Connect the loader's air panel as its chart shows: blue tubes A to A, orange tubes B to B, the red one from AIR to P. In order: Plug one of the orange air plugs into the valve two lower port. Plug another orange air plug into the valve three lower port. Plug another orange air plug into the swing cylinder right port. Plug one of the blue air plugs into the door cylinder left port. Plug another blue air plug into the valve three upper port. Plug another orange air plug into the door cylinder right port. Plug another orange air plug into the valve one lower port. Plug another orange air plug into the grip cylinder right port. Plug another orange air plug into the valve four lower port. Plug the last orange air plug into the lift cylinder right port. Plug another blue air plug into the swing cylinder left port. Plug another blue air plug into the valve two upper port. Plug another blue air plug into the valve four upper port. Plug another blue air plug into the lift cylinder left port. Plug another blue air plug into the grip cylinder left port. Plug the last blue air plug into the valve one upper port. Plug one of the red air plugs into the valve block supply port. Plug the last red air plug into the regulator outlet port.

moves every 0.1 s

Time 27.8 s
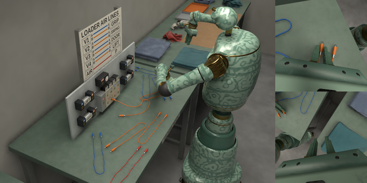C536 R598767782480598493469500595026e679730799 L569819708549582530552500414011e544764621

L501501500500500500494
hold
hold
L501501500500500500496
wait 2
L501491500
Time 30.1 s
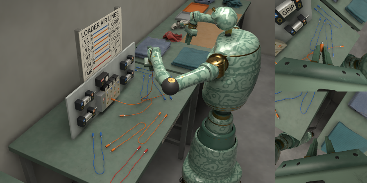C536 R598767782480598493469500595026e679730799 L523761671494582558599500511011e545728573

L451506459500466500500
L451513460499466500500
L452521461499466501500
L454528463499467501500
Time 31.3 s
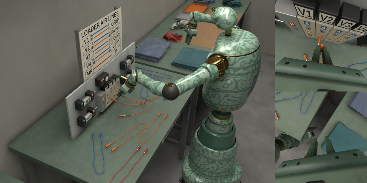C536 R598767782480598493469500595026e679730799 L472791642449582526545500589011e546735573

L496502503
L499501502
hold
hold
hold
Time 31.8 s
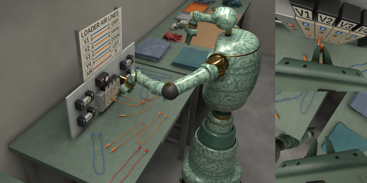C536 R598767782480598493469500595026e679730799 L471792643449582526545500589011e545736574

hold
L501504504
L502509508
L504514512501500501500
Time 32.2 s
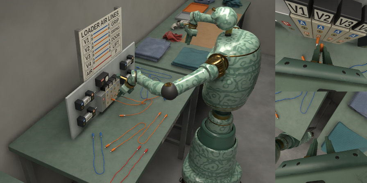C536 R598767782480598493469500595026e679730799 L472795645449582526545500589011e544737575

L505517514
L504516514
L502514513
L499509510
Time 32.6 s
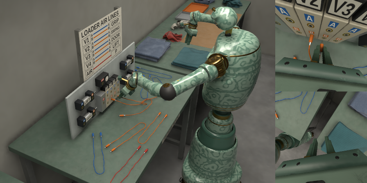C536 R598767782480598493469500595026e679730799 L473801651448581526545500589011e543741579

L496505507
L495501504
L495500504
L493499503
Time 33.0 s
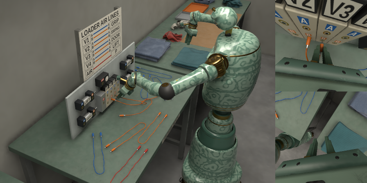C536 R598767782480598493469500595026e679730799 L470802653448581526545500589011e542742582

L492499504
L491499505
L489499506
L489499505
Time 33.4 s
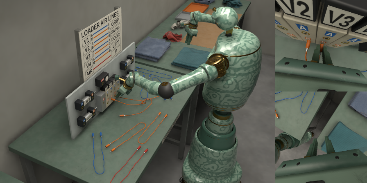C536 R599767782480598493469500595026e679730799 L468802654449582526545500589011e541742585

L491499505
hold
hold
hold
L498499501
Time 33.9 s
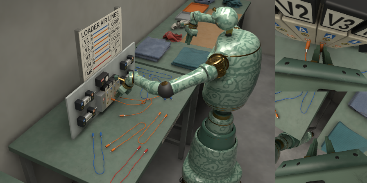C536 R599767782480598493469500595026e679730799 L468802654449582525545500589011e540742586

L502499499
L503499499
hold
hold
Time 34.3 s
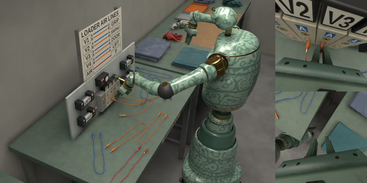C536 R598767782480598493469500595026e679730799 L468802654448581526545500589011e541742585

hold
L503498500500500500511
hold
hold
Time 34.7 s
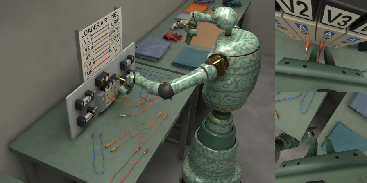C536 R598767782480598493469500595026e679730799 L469802654448581526545500589022e541742585

hold
hold
L505494497
L511487494
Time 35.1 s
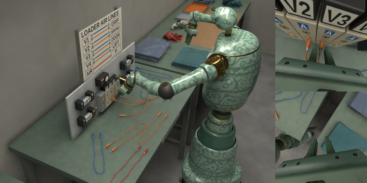C536 R598767782480598493469500595026e679730799 L470800653448581526545500589022e541742584

L518479489500499500500
L522476482500496500500
L518485469501487502500
L511498458501477503504
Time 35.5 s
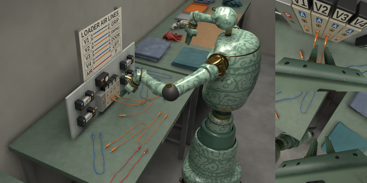C536 R598767782480598493469500595026e679730799 L477793643443580520532500595023e546738574

L505508452501471504500
L502512453501471504500e509500488
L500516460500474504500e505502494
L499518469499479503500
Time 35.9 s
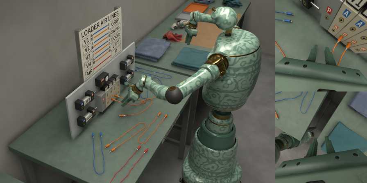C536 R598767782480598493469500595026e679730799 L478799625435576496493499600026e550738568

L497518483499488502500
L497515495
L499509501
L500503501500500500500
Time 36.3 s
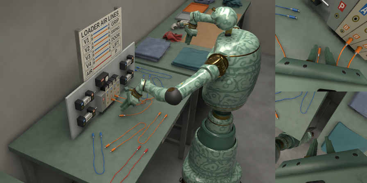C536 R598767782480598493469500595026e679730799 L477804623435575491487500599026e549741569

hold
L500499500
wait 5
L501504500
L501511500
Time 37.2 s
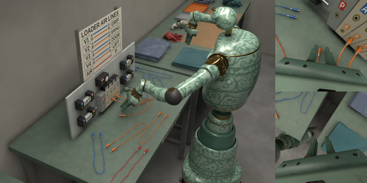C536 R598767782480598493469500595026e679730799 L477805623435575491487500599026e549741569

L501521500500499499500
L501526500
L501523500
L501518500
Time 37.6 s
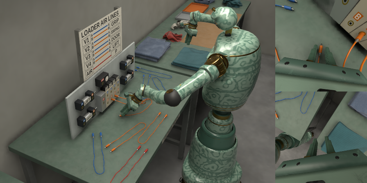C536 R598767782480598493469500595026e679730799 L477815623436576491486500599026e549745572

L501513500
L500509500
L500504500
hold
hold
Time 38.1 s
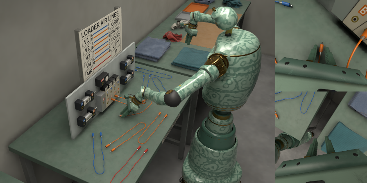C536 R599767782480598493469500595026e679730799 L477818623435576491486500599026e549747573

L500502500500500500492
hold
L500502501501500500492
L500502501501500499492
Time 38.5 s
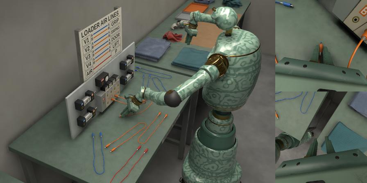C536 R599767782480598493469500595026e679730799 L477818622435575490485500599011e549747573

L500502502501500499494
L500502501500500500495
hold
L500502501501500500496
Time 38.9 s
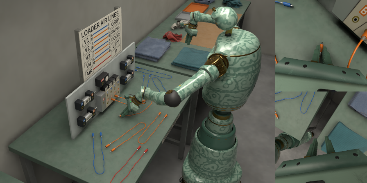C536 R599767782480598493469500595026e679730799 L477818622435575490485501599010e549747573

hold
hold
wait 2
L500494501
L500484501
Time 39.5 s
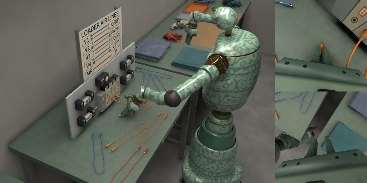C536 R598767782480598493469500595026e679730799 L477816623435576491485500599010e549747573

L499469498500501500500e501483491
L500458495500502500500
L501450491500503500500
L501446488500504500500
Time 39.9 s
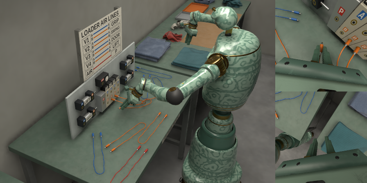C536 R598767782480598493469500595026e679730799 L477798620435575493489499599010e551739567

L500445486500505500500
L499446483499506500500
L495450476499508500500
L490458468500512499500
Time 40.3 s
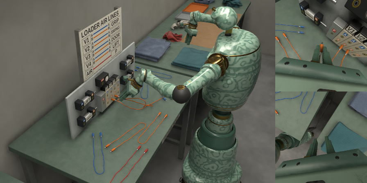C536 R598767782480598493469500595026e679730799 L476777612435576499499500600010e557730558

L484474460500516499500
L478489455501519500500
L473502455501520501500
L468510458500519501500
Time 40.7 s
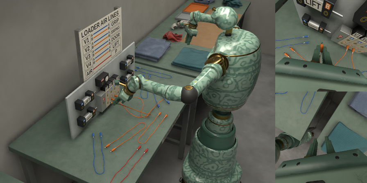C536 R599767782480598493469500595026e679730799 L466774593438576518527499596010e564726551

L463518466500517501500
L460524476500515501500
L462526490500510501500
L467525501499505501500e470516534
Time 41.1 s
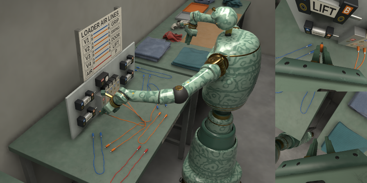C536 R598767782480598493469500595026e679730799 L450783586442576530545498589010e555732561

L476518507e476510529
L485510507
L494506504
L498503502
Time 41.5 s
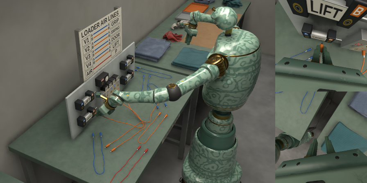C536 R598767782480598493469500595026e679730799 L444787588441575530545500589010e548735570

hold
hold
hold
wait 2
L501501500
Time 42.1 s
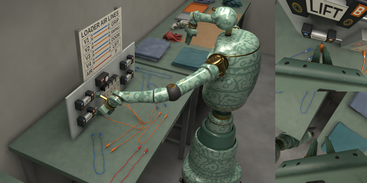C536 R598767782480598493469500595026e679730799 L444787588442576529545500589010e547735570

hold
hold
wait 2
L501504504
L502509508
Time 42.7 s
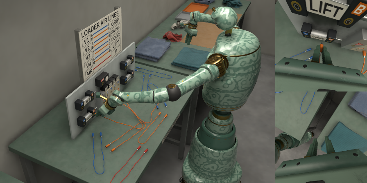C536 R598767782480598493469500595026e679730799 L444788588442576529545500589010e547735570

L503514512
L504516514
L503515515
L502513514500500499500
